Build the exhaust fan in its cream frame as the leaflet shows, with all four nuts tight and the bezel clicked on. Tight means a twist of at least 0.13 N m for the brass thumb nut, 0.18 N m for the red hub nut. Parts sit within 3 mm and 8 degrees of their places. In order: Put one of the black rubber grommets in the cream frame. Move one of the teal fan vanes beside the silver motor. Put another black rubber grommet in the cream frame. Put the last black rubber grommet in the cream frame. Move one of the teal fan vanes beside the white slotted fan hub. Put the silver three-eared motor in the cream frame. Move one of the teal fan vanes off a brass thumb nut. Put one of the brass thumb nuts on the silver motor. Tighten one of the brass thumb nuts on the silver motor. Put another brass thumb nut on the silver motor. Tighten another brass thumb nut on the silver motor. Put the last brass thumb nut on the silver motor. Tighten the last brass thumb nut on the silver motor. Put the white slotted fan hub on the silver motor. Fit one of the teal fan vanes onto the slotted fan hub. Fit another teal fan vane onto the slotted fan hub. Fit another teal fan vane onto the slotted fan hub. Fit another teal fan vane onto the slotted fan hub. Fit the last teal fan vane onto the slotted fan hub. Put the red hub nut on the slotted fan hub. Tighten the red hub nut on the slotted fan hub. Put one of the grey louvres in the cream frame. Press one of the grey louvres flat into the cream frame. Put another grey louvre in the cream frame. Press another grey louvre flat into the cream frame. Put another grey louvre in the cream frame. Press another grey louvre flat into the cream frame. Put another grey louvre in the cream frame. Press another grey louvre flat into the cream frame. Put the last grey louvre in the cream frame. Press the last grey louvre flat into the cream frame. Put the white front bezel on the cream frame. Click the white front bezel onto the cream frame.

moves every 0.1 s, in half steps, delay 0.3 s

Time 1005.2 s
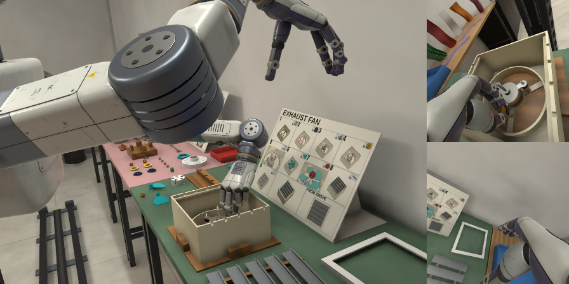C518 R539525422500600500598500519096t515488623i521606624m504606625r487607622l472604602e489517349 L503624480494600498551505586009t515466624i524442625m507443626r490457556l478458550e447572528

L499502502498436494500t500504500i500496500m500496500
L499502502498408492500t500505500i500493500m500491500r500501502l500501501
L497500503499392490500i500494500m500492500r500503503l501503503e400516576
L494498502500394485500t500501500i499497500m500496499r500500505l500501504
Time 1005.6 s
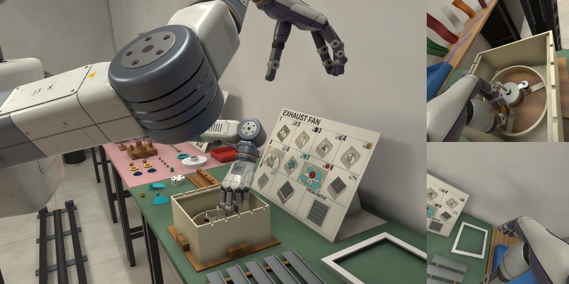C518 R539525421500600500598500519096t515488623i521606624m504606625r487607622l472604602e489517348 L503623480496600498544504590012t515468625i525442625m507442626r490457556l478458550e445572530

L494498500502400485500r500501503l500501503
L495500495504406484500r500500506l500500506
L498500492503406489500e447538501
L500500494501402496500r500500504e461558477
